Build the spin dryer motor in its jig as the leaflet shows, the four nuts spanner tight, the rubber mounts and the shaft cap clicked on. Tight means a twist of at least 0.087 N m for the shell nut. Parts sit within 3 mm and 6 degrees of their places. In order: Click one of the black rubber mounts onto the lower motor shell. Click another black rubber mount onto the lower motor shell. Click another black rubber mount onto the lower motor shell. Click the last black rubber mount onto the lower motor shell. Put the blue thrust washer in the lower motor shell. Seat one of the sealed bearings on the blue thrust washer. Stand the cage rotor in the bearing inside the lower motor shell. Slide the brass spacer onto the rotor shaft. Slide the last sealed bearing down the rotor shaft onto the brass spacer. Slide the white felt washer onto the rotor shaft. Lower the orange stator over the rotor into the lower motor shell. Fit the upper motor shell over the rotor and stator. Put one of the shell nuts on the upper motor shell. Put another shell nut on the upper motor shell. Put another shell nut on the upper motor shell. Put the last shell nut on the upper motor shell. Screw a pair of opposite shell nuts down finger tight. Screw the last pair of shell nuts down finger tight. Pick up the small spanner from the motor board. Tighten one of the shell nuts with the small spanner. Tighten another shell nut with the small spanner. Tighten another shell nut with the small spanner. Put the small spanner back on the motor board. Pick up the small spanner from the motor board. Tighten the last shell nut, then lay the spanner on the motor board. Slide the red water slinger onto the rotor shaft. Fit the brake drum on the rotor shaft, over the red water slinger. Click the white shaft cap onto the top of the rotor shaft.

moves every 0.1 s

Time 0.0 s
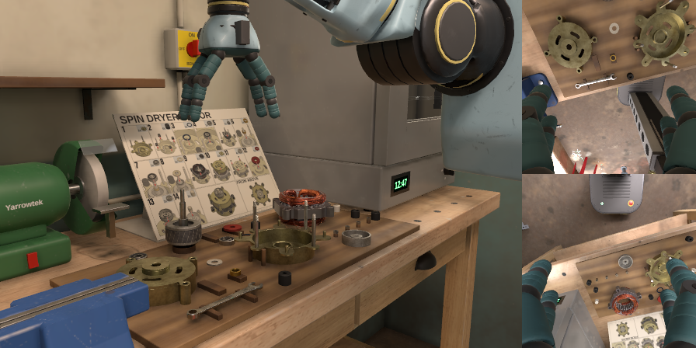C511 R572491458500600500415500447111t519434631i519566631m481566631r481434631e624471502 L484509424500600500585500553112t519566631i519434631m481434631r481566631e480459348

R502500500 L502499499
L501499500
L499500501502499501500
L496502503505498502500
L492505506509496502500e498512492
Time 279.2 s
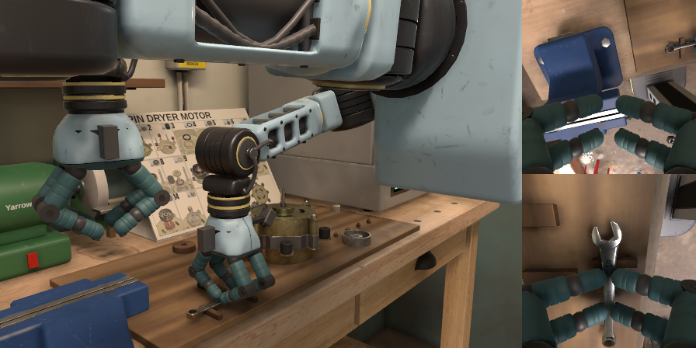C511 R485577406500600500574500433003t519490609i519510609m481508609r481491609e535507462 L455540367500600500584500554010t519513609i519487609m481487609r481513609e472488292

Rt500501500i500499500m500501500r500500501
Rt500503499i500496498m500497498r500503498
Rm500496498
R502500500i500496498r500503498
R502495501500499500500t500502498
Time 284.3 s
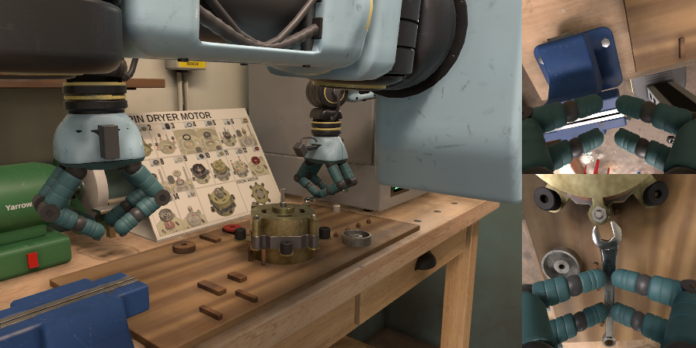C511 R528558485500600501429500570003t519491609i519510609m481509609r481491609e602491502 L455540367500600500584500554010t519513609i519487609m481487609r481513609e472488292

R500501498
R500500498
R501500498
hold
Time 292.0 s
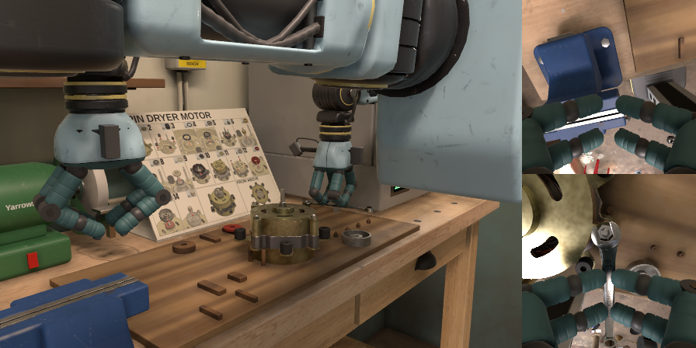C511 R530558466500600500549500587003t519490609i519510609m481509609r481491609e597494502 L455540367500600500584500554010t519513609i519487609m481487609r481513609e472488292

R498500497500507500500
R498500497500507500500
R498499497500506500500
R498499497500506500500
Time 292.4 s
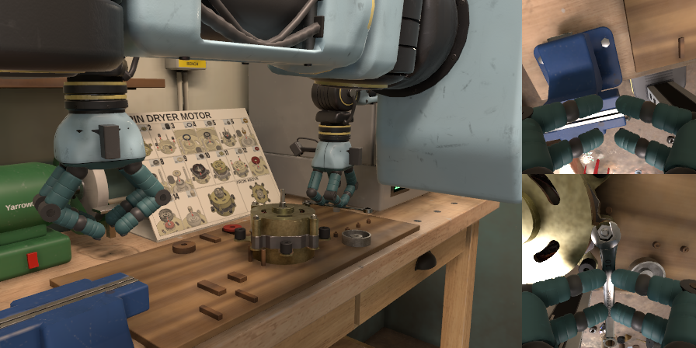C511 R529558465500600500555500584003t519490609i519510609m481509609r481492609e596494502 L455540367500600500584500554010t519513609i519487609m481487609r481513609e472488292

R498500497500505500500
R498500498500504500500
R501499500500499500500i500491494m500488490r500507496
R501499500
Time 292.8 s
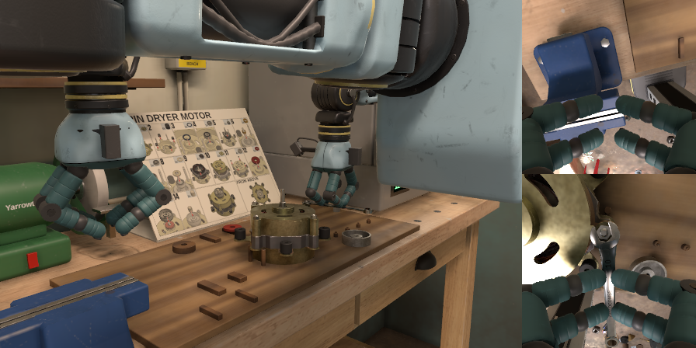C511 R529558465500600500556500583003t519490609i519509609m481510609r481492609e596495502 L455540367500600500584500554010t519513609i519487609m481487609r481513609e472488292

hold
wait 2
R499500498500502500500
R499500497501504500500
R499500497501504500500
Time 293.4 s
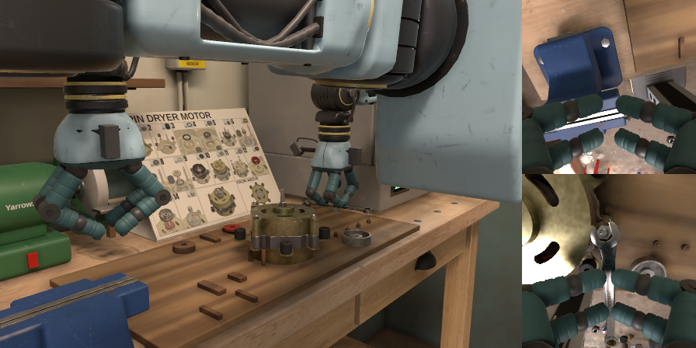C511 R529558465500600500557500582003t519490609i519509609m481510609r481492609e596495502 L455540367500600500584500554010t519513609i519487609m481487609r481513609e472488292

R499500497500503500500
hold
hold
hold
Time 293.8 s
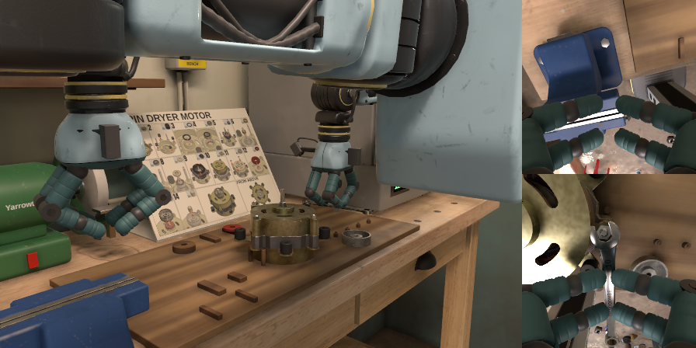C511 R529558465500600500559500581003t519490609i519509609m481510609r481492609e595495502 L455540367500600500584500554010t519513609i519487609m481487609r481513609e472488292

R500499499500498499500
R501499499500495499500
R501500500500493499500
R501500501500494500500
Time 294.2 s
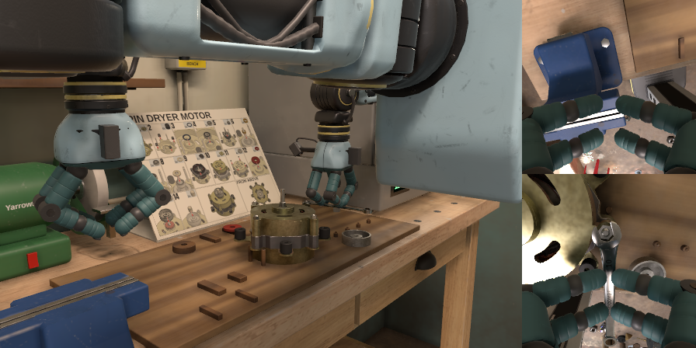C511 R529558465500600500554500584003t519491609i519510609m481509609r481492609e595495502 L455540367500600500584500554010t519513609i519487609m481487609r481513609e472488292

R501500500500495500500
hold
hold
hold
R501499499
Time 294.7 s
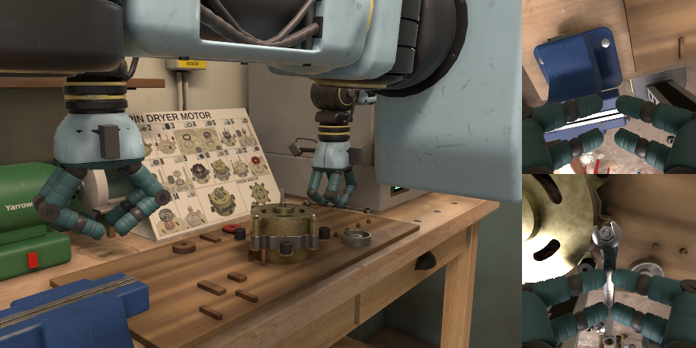C511 R529558465500600500552500586003t519491609i519510609m481509609r481491610e596495502 L455540367500600500584500554010t519513609i519487609m481487609r481513609e472488292

R502499500500497500500
R503500501500494500500
R503499502500494500500
R502499501500495500500
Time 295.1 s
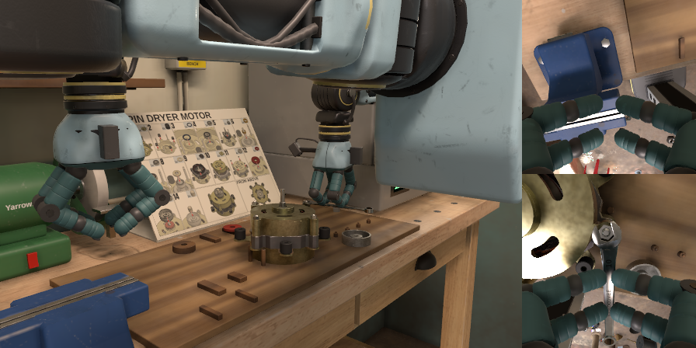C511 R530558466500600500547500588003t519491609i519510609m481509609r481491610e597494502 L455540367500600500584500554010t519513609i519487609m481487609r481513609e472488292

R502498500
R501497500
R501495499
R501494499r500508494
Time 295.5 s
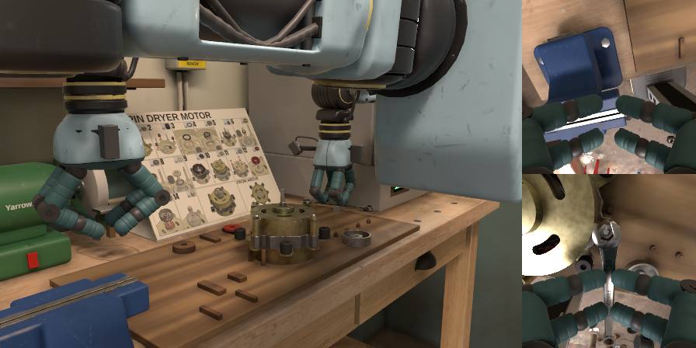C511 R530557466500600500546500589003t519491609i519510609m481509609r481491610e597494502 L455540367500600500584500554010t519513609i519487609m481487609r481513609e472488292

R501495499
hold
hold
hold
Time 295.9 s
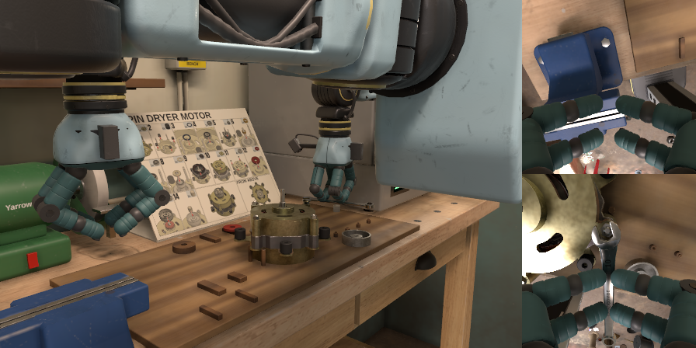C511 R530556466500600500546500589003t519490610i519509609m481508608r481491610e597494502 L455540367500600500584500554010t519513609i519487609m481487609r481513609e472488292

R502499496501498501500
R503498492501496501500
R503498485501492501500
R504498480500489500500
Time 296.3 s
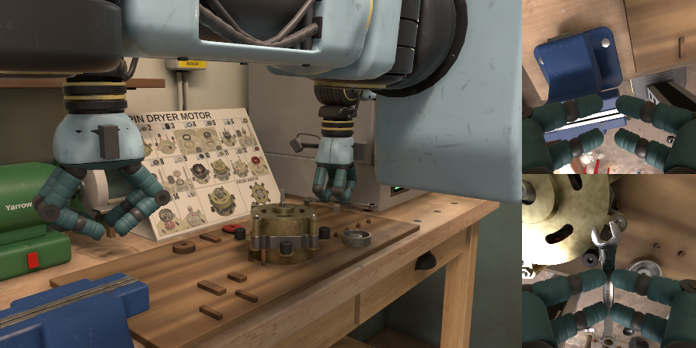C511 R530556463499600501540499592003t519490610i519509609m481508608r481491610e596494502 L455540367500600500584500554010t519513609i519487609m481487609r481513609e472488292

R505498473500485500500t500507494i500492495m500490491r500509492
R506499468499483499500
R506500467500482500500
R506501469499483500500
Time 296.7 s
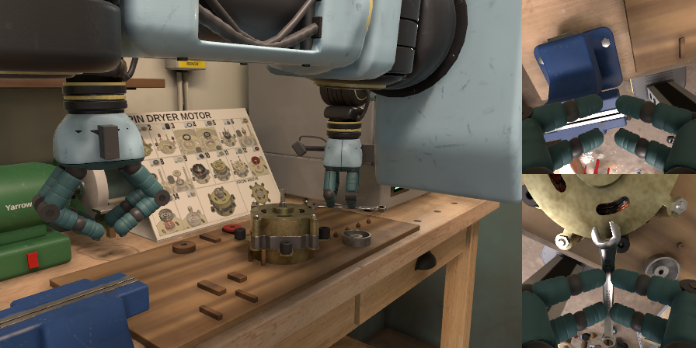C511 R532555452500600501521499598003t519490610i519509609m481508608r481491610e591495502 L455540367500600500584500554010t519513609i519487609m481487609r481513609e472488292

R505501475500486500500
R504501481499490500500
R503501489500494500500
Rm500491492
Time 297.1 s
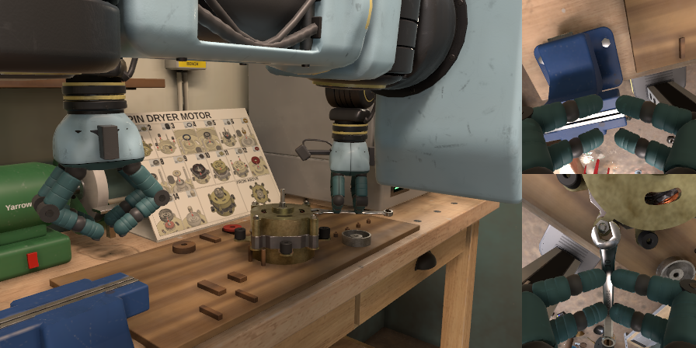C511 R533556446500600501510499600003t519490610i519509609m481508608r481491610e586496501 L455540367500600500584500554010t519513609i519487609m481487609r481513609e472488292

hold
hold
hold
R503500501499498500500
R504500503499496500500
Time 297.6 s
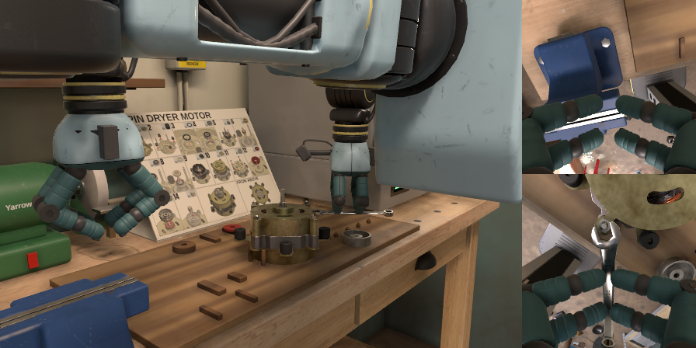C511 R533556446500600500508500600003t519490610i519509609m481508608r481491610e586496501 L455540367500600500584500554010t519513609i519487609m481487609r481513609e472488292

R506501504499495500500
R506502503500496500500
R506503502
R505504501
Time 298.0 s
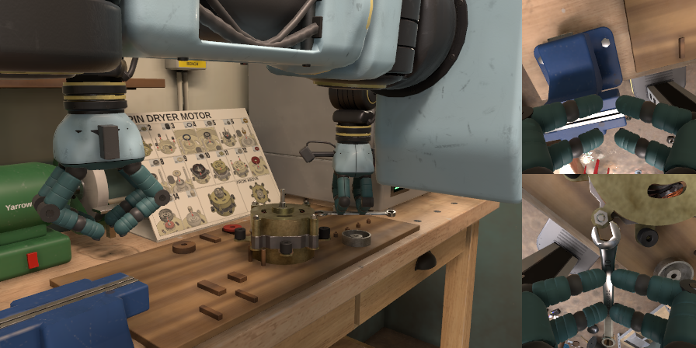C511 R535557447500600500504500600003t519490610i519509609m481508608r481491610e589496501 L455540367500600500584500554010t519513609i519487609m481487609r481513609e472488292

R503504500
R501503500
R499501500i500493496m500491493r500510492
R499500500
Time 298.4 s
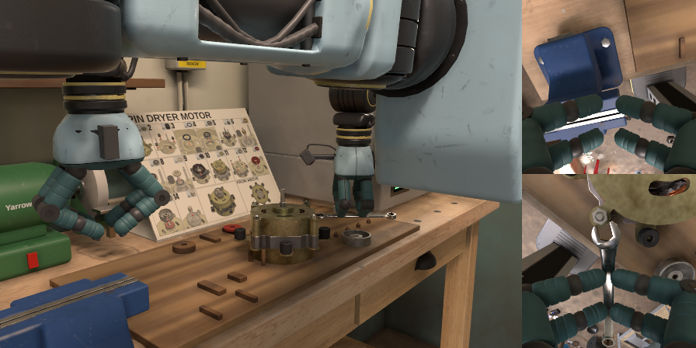C511 R535558447500600500504500600003t519490610i519509609m481508608r481491609e589496501 L455540367500600500584500554010t519513609i519487609m481487609r481513609e472488292

hold
R500500499
R501500498
R501500497500502500500
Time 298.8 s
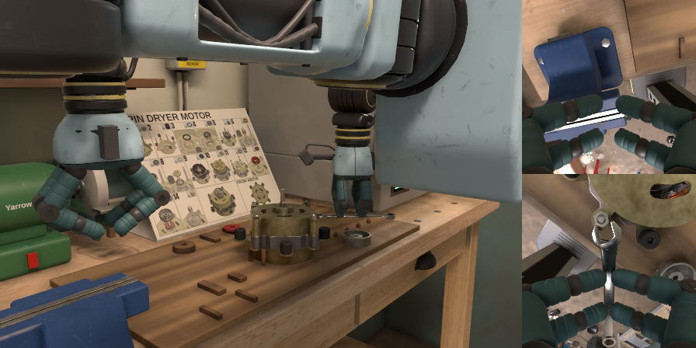C511 R535558447500600500504500600003t519491609i519510610m481509609r481491609e588496501 L455540367500600500584500554010t519513609i519487609m481487609r481513609e472488292

R501500496500504500500
R500499496500507500500
R500499495500508500500
R499499496500508500500i500491494r500509493e495499500
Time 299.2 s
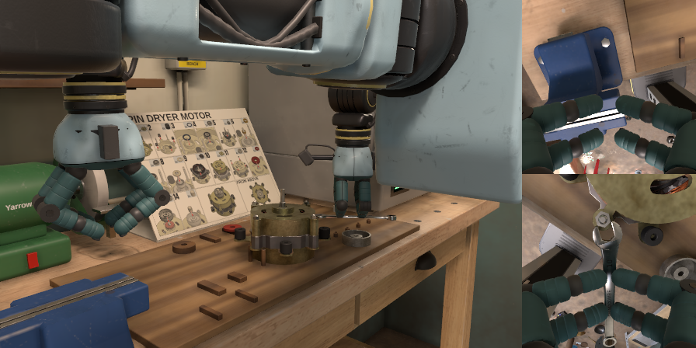C511 R534558446500600500512500599003t519491609i519510610m481509609r481492609e587497501 L455540367500600500584500554010t519513609i519487609m481487609r481513609e472488292

R499500496500507501500e496498500
R498500498
R497500499500503500500
R496499499
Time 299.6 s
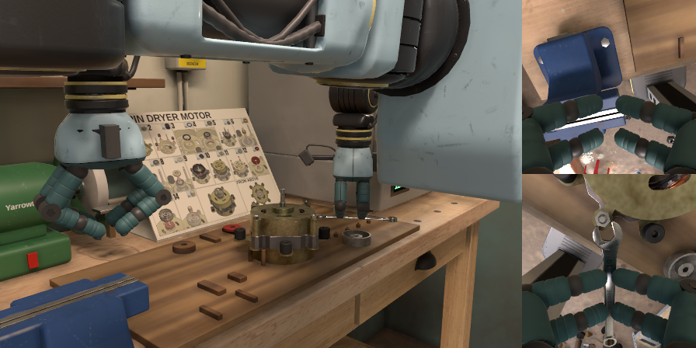C511 R534558445500600500517500599003t519491608i519510610m481509609r481492609e586496501 L455540367500600500584500554010t519513609i519487609m481487609r481513609e472488292

R500500500500500500500
hold
hold
R501499500
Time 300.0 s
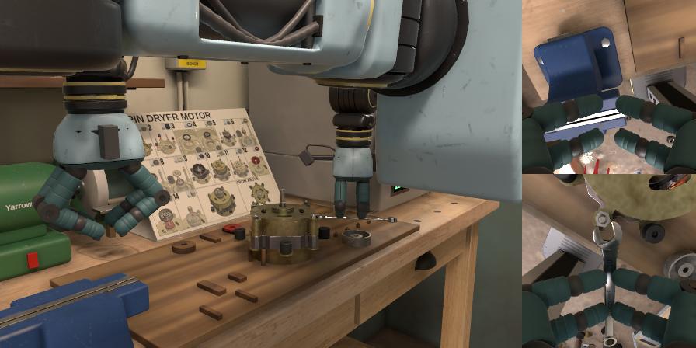C511 R534558445500600500517500599003t519491608i519510610m481509609r481492608e586496501 L455540367500600500584500554010t519513609i519487609m481487609r481513609e472488292

Ri500490493m500489491r500508494
hold
hold
R501499500500501500500
R502499500t500505496i500490492
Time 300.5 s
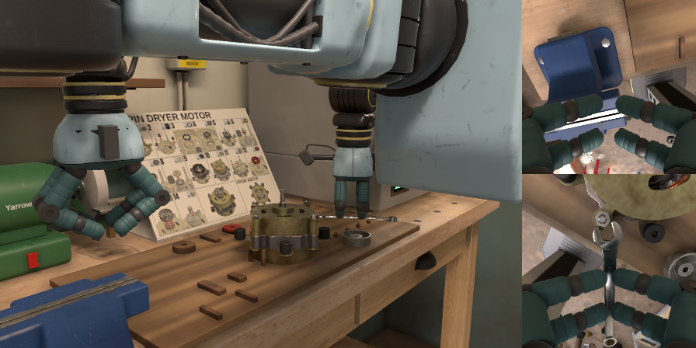C511 R534558445500600500517500598003t519491608i519510610m481509609r481492608e586496501 L455540367500600500584500554010t519513609i519487609m481487609r481513609e472488292

R503499500
hold
R503499500
R502498500
